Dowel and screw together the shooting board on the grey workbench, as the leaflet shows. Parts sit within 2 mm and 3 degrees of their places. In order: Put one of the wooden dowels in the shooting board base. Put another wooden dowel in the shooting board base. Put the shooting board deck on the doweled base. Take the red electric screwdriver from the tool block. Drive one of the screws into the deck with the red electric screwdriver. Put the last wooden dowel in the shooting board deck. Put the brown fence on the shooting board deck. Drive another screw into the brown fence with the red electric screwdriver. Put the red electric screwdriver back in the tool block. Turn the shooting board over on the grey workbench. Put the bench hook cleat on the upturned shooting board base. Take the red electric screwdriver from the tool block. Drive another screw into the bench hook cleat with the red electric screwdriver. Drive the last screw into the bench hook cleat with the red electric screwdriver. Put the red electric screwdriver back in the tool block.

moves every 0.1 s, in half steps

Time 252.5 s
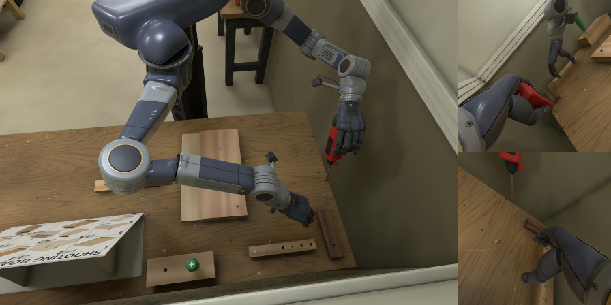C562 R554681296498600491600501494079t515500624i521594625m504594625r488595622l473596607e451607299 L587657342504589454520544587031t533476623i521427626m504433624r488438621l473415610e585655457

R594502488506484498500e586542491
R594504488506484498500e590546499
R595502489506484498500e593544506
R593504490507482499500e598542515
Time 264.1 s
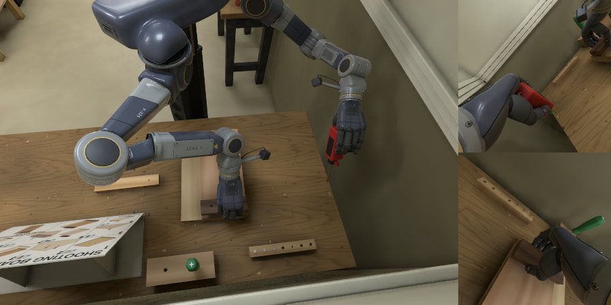C562 R509686302498600499512499401038t514520624i521573625m504573625r488573622l472569609e439605302 L587657342504589454520544587030t532476623i517428625m504433624r488438621l473415610e585655457

R499498506
hold
R501498504
R501500502t504545481
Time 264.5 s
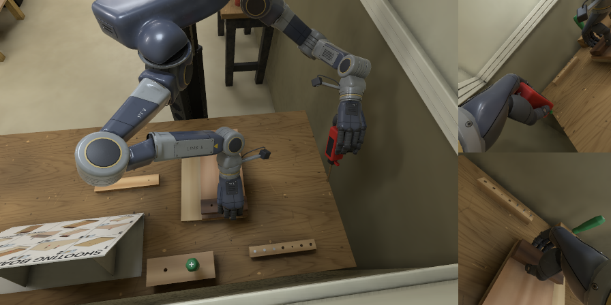C562 R509686302498600499512499401038t514520624i521573625m504573625r488573622l472569609e440605302 L587657342504589454520544587030t532476623i517428625m504433624r488438621l473415610e585655457

hold
R498502501
R497502503
R497504503
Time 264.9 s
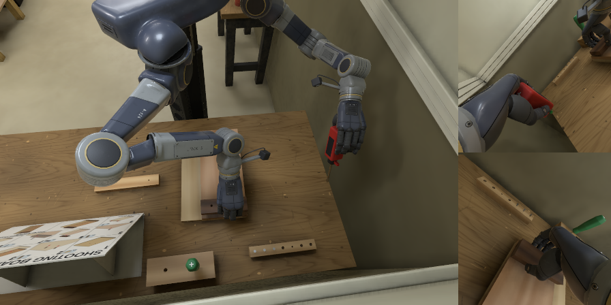C562 R509686302498600498512499401038t515520624i521573625m504573625r488573622l472569609e440606302 L587657342504589454520544587030t532476623i517428625m504433624r488438621l473415610e585655457

hold
hold
hold
R500506503
R500512503500502500500e512504495
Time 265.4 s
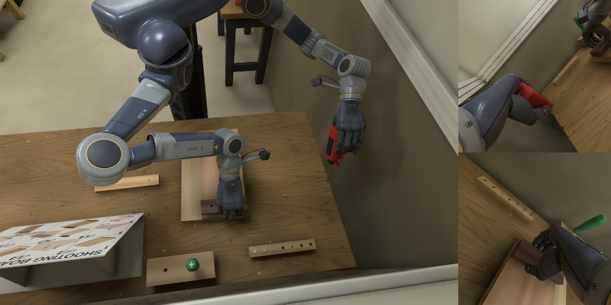C562 R509687302499600498512498401038t515520624i521573625m504573625r488573622l472569609e440606302 L587657342504589454520544587030t532476623i517428625m504433624r488438621l473415610e585655457

R500514503 Lt490460483i504529490m500510497
R500516503
R500520503
R500522503
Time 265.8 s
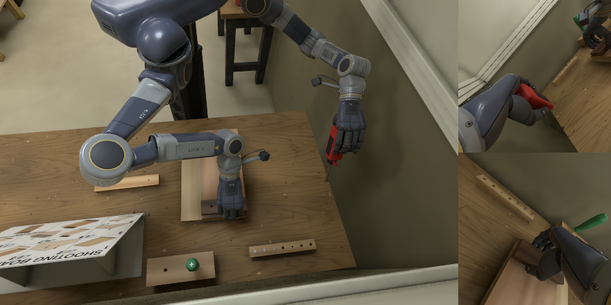C562 R509688302499600498511498401038t514520624i521573625m504573625r488573622l472569609e441607301 L587657342504589454520544587033t528477624i522427626m503432625r487437621l473415610e584655457

R500522503t506546480m500486495r500493498 Lt495457481i499528490m501512495r500502499
hold
hold
R497506503t504536488i499481495m501489497r501495499 L499496498t497457481
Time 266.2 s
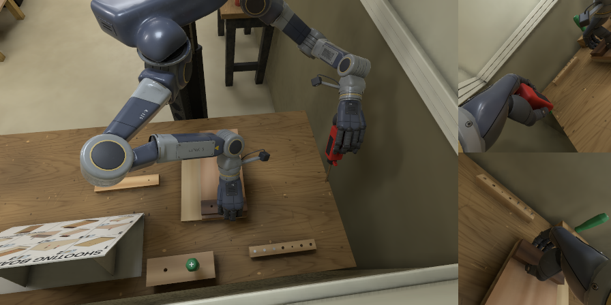C562 R509689302498600498511498401038t515520624i521573625m503573625r487573621l472569609e441607301 L587657342504589454520544587033t528478624i522427626m504431625r487438621l473415610e584655457

R497496503t501513498i500493499m500496500r500498500 L497492500
R498490501t500499500i500501500m500501500r500501500l500501500 L498490501
R500482503t500498500i500502500m500502500r500502500l500503500 L498488504t498457481
R498462504t500498500i500503500m500503500r500504500l500504500e498472504 L497488505
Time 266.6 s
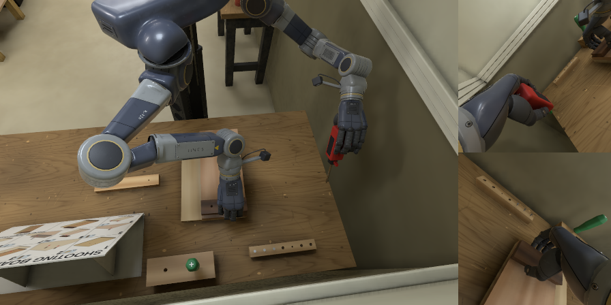C562 R509687302498600499511499401043t515516624i521574625m504574625r487574622l472570609e440606301 L587656342504589454520544588033t528477624i522427626m504431625r487438621l473415610e585654457

R498444504499498498500t500497499i500504500m500504500r500505500l500505500 L498488507
R501434507497490497500t500489500i500512500m500511500r500511500l500515500 L498488504t498457481i498529490
R502430509495480494500t500484500i500518500m500518500r500517500l500519499 L500486503
R505432509494472489500t500487500i500513500m500513500r500513500 L498486504
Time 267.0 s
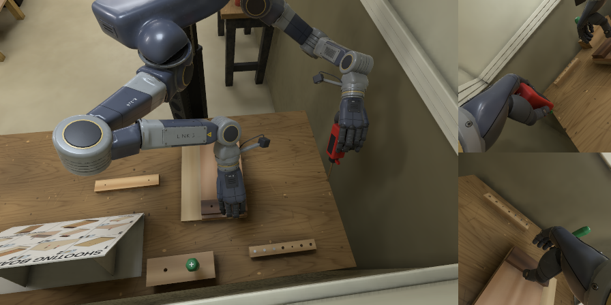C562 R510674303501600496519496402063t515508624i521586626m504585625r487585622l472585610e434597305 L587653342504589454520544587032t531477624i519427626m504432624r487439621l473415610e586653457

R508434509494468487500t500494500e431490536 L498484504
R506436511493466485500l500503499e425498544 L497484503t496459481r500499501
R505438512493464485500e424506550 L498484501r500501500
R503438510493466488500e426518551 L498484501
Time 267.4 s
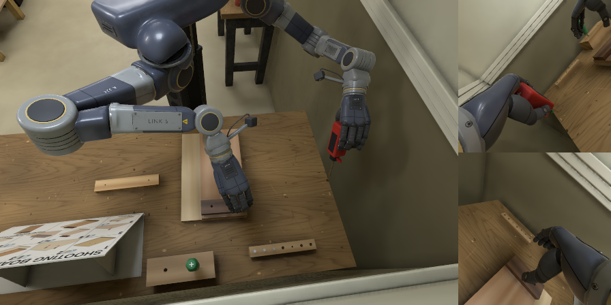C562 R512658305514599493545487412075t515501624i521592625m504592625r487592622l472593608e418595315 L587650342504589454520544587030t533476623i518427626m504433624r487439621l473415610e587652456

R504436507491466486500e435510556 L500484503t494460482r500499500
R506438508493466485500 L498482504
R506438508494466487500e452508552 L498480504
R506440511494466487500e457518546 L497482503r500501500
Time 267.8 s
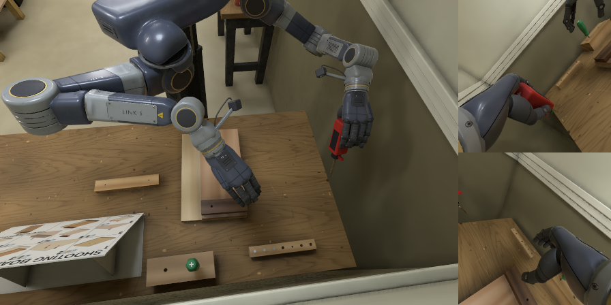C562 R514644306526596493564478427075t515501624i521592625m504592625r487592622l472594608e405596327 L587647342504589454520544587030t534476623i518427626m504433624r487438621l473415610e588650455

R503442510493466485500e466552534 L500480503
R498460510493470488500e476620509 L500482503
R490480510494474489500e496660501 L498486501r500499500
R488494510495474491500e514660507 L498488501
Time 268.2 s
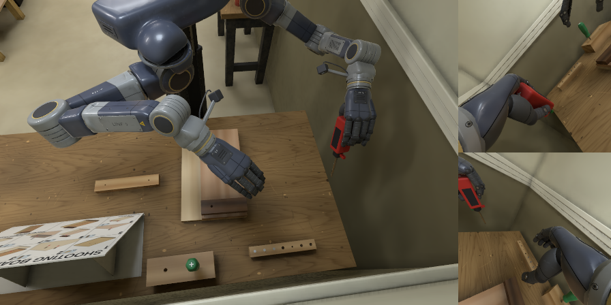C562 R513637308536593495576468444075t515501624i521592625m504592625r487592622l472594608e400619331 L587644342504589454520544587030t534476623i518427626m504433624r488439621l473415610e589648455

R485508513495476491500e534664519 L500488503
R480518517494476492500e554670533 L501488504r500501500
R480524519494474492500e568656545 L499488506
R488532523494470489500e577634553 L498488504
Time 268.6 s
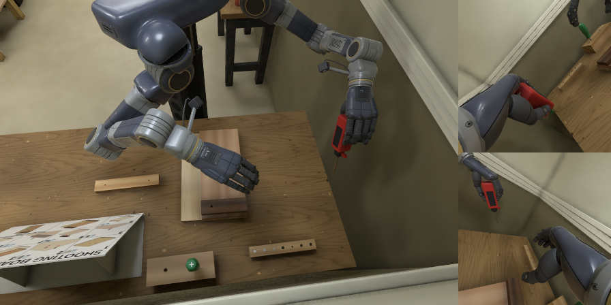C562 R510640311542591498582461458075t515501624i521592625m504592625r487592622l472594608e410655339 L587642342504589454520544587030t534476623i518427626m504433624r488439621l473415610e589647454

R500536526493468488500e583610550 L500488503t493460482r500499500
R520530525493466488500e582580533 L500486503
R538526523493464488500e578556516 L500486503
R545524523493464488500e573542507 L500488503r500501500
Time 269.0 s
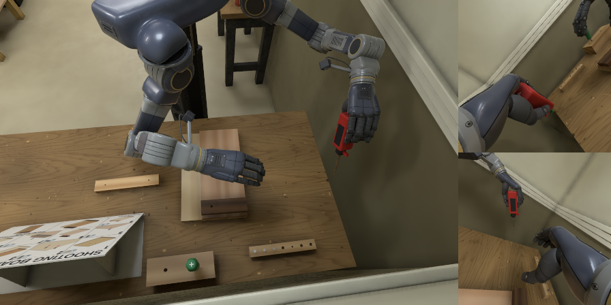C562 R516648316551585507585450486075t515501624i521592625m504592625r487592622l472594608e428674348 L587640342504589454520544587030t534476623i518427626m504433624r488438621l473415610e590645454

R550522523493466488500e564532502 L498488501
R553522523493466488500 L497488503
R554522525491466486500 L497490503t492460482r500499500
R553520526491466486500 L497490503
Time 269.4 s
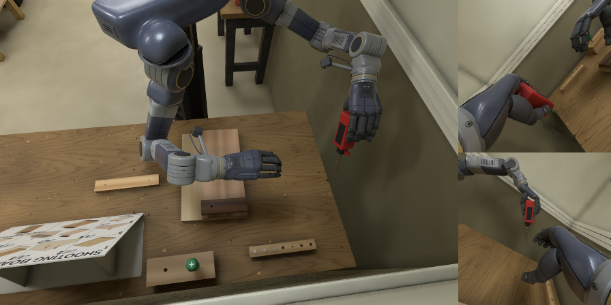C562 R528653322556581517580442511075t515501624i521592625m504592625r487592622l472594608e439679348 L587638342504589454520544587030t533476623i518427626m504433624r488439621l473415610e591644453

R552518525493468488500 L497490503
R545518523494472489500 L498490504r500501500
R535516518495478491500 L498492504
R524510514496484493500 L500492503
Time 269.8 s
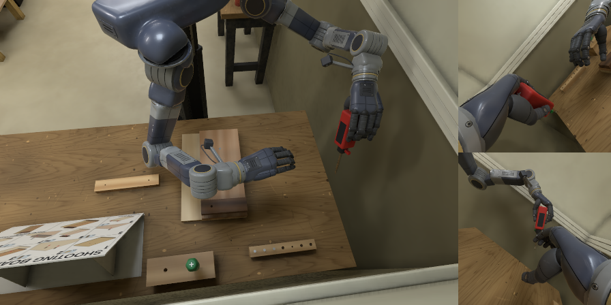C562 R538656326558578525572437529075t515501624i521592625m504592625r487592622l472594608e443678343 L587637342504589454520544587030t533476623i518427626m504433624r488439621l473415610e591644453

R515504509498490494500 Lr500499500
hold
R500498503
Lr500501500
hold
B500500499
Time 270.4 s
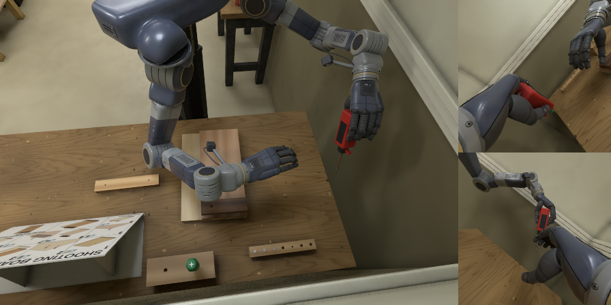C562 R539657327559577526570436532075t515501624i521592625m504592625r487592622l472594608e444678342 L587637342504589454520544587030t533476623i518427626m504433624r488439621l473415610e591643453

Lr500499500 B500498493
B499495482
B498493471
Lt491460482r500501500 B497490461
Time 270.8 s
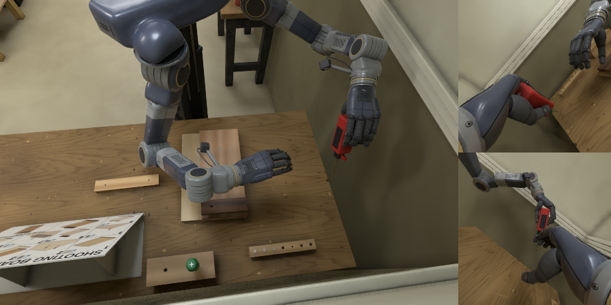C562 R533657323560577523571436528075t515501624i521592625m504592625r487592622l472594608e438678343 L582637335501589454525544586030t533476623i518427626m504433624r488438621l473415610e591643446

B496487451
B495486443
Lr500499500 B495484436
B495483430
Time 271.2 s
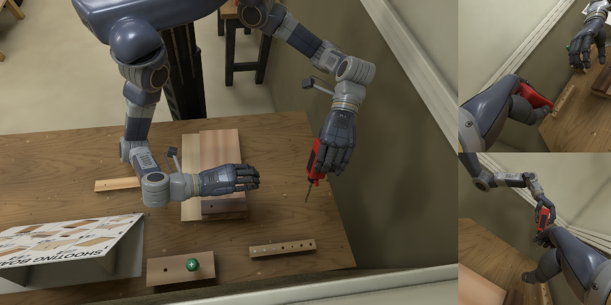C562 R509657311563577513575436515075t515501624i521592625m504592625r487592622l472594608e419678347 L559637315493589455539544581031t532476623i518427626m503433624r488439621l473415610e587643423

B494482426
Lr500501500 B493481423
Lr500502499 B493480422
B494481423
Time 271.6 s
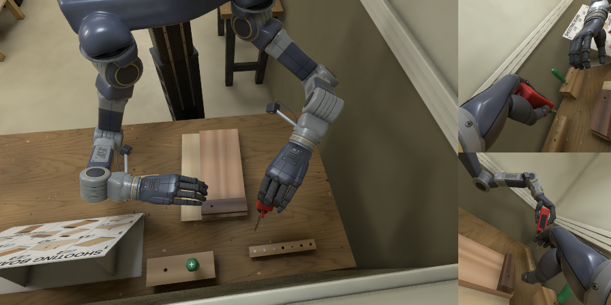C562 R473657302564577498577436498075t515501624i521592625m504592625r487592622l472594608e395678358 L523637294483589458557544570031t532476623i518427626m503433624r488438621l473415610e575643392

Lr500501500 B494482426
B494482430
B495483435
Lr500499500 B496486442
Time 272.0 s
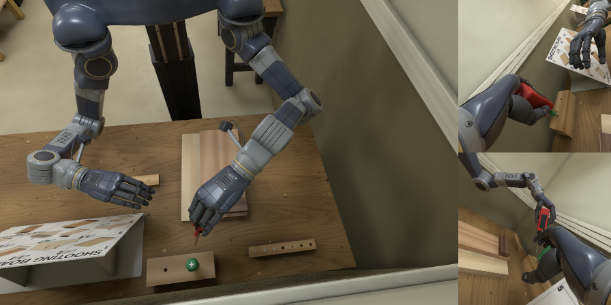C562 R439657301562577484574436481075t515501624i521592625m504592625r487592622l472594608e375678372 L486637282474589462571544556031t532476623i518427626m503433624r488439621l473415610e558643367

B496488450
B497490459
Lr500501500 B498492469
B499495480
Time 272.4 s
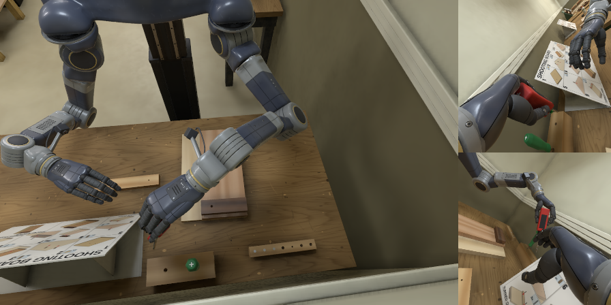C562 R419657304560576476571436472075t515501624i521592625m504592625r487592622l472594608e364678383 L463636279470589466577544546031t532476623i518427626m503433624r488438621l473415610e546643354

B499498491
hold
Lr500499500
hold
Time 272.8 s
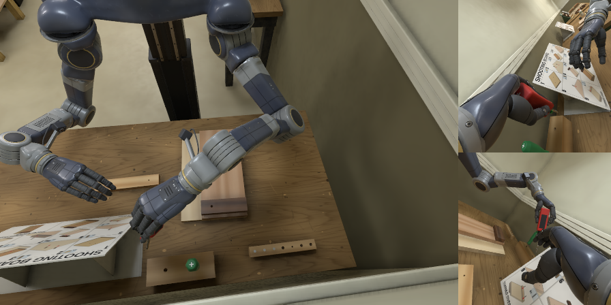C562 R417657304559577475571436470075t515501624i521592625m504592625r487592622l472594608e363678384 L461637279469589466578544545031t532476623i518427626m503433624r488439621l473415610e544643352

hold
Lr500501500
hold
hold
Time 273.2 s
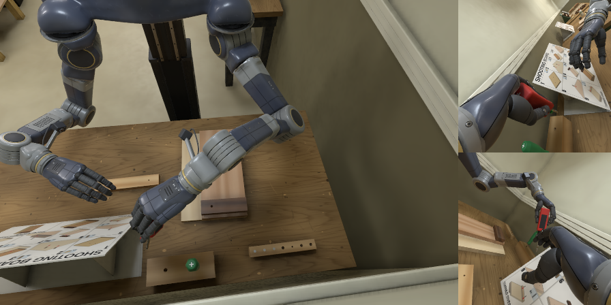C562 R417657304559577475571436470075t515501624i521592625m504592625r487592622l472594608e363678384 L460637279469589466578544545031t532476623i518427626m503433624r488438621l473415610e544643352

hold
L517498502502498499500t493459482r500499500
L537498498505496496500
L560498494509492495500
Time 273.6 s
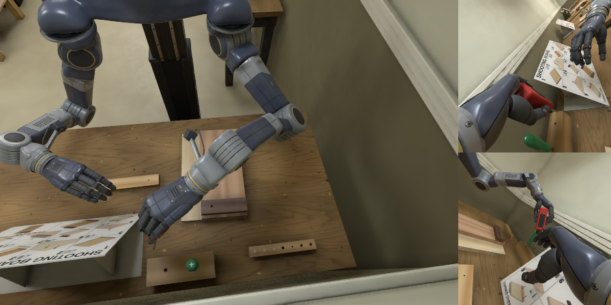C562 R417657304559577475571436470075t515501624i521592625m504592625r487592622l472594608e363678384 L466637278472590468578541548030t532476623i518427626m503433624r488438621l473415610e546643353

L579500492511490494500r500501500
L590502490512488493500e530482517
L595502489514488491500e531478516
L596500491514488491500r500499500e527476514
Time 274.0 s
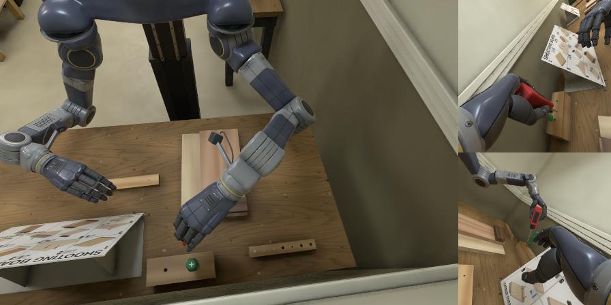C562 R417657304559577475571436470075t515501624i521592625m504592625r487592622l472594608e363678384 L486638276479594475575532558030t532476623i518427626m503433624r488438621l473415610e552640357

L596500491514488491500e524476514
L598502489514488491500e523474512
L598506489515488490500r500501499
L596504488514486489500
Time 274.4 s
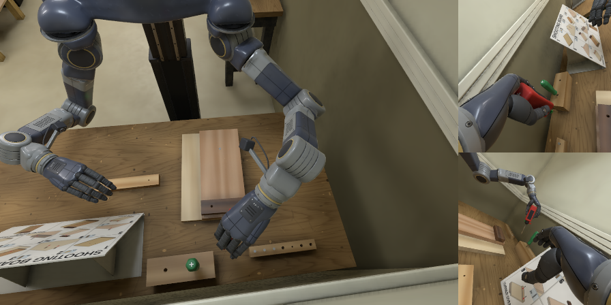C562 R417657304559577475571436470075t515501624i521592625m504592625r487592622l472594608e363678385 L508640274487598484571520568030t532476623i518427626m503433624r488438621l473415610e557635360

L596504488512486490500r500503499
L596502491514488491500
L594502495514488491500e511466501
L586506494512488490500r500501500e510466500
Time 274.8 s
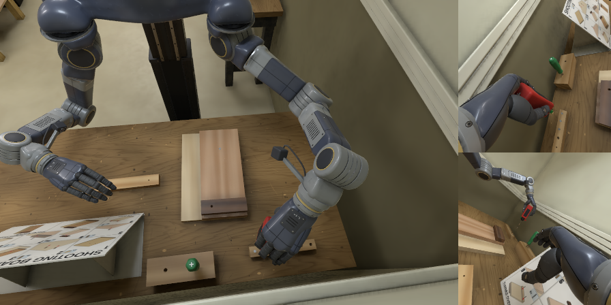C562 R417657304559577475571436470075t515501624i521592625m504592625r487592622l472594608e363678385 L530641272495600493565508576030t532476623i518427626m503433624r487439620l473415610e560629361

L576510492511488491500r500499500e503472495
L552520494508492494500e499488496
L530530496e499504498
L514534499502498499500r501503499e498514501
